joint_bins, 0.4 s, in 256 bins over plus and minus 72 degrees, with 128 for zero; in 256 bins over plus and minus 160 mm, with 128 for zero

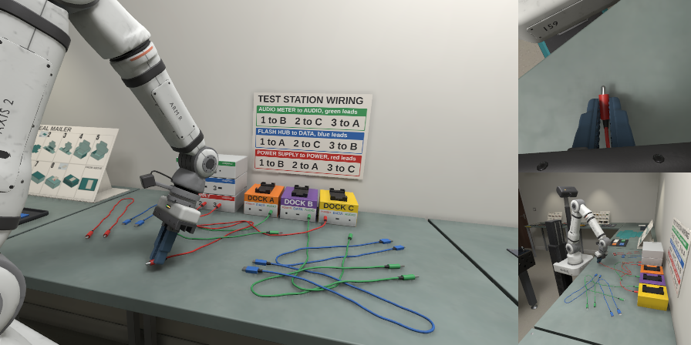R joints 9 14 128 7 64 -170, 353 -19 28, -41 17 -89, 39 92 0, 10. Torso joints 400. Base. Camera -42 -416 324, 90 39 -20, 40 -92 4

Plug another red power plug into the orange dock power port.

133 122 117 135 142 144 0 128 128 128 128
